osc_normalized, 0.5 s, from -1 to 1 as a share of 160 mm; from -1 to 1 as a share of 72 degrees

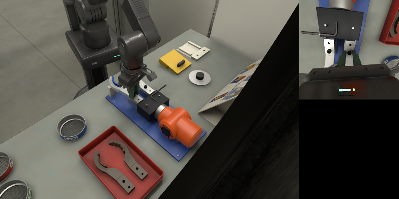R 546 -32 96, 0 0 -100, 42 -91 0, 20. Base. Camera 1059 -277 723, -55 34 -76, 51 86 2

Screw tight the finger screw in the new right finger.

[0.004, 0.001, 0.007, 0.002, 0.002, 0.758, 0.63, 0.000, 0.000, 0.000]
